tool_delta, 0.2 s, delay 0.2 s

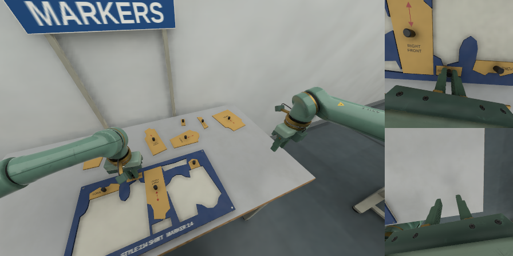R 353 416 333, 0 100 0, 92 0 40, 34. L -239 494 249, 0 100 0, -98 0 -20, 12. Base. Camera 523, 0 68 73, 100 0 0

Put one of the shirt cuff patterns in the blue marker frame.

L500500500500500500516 B500500500
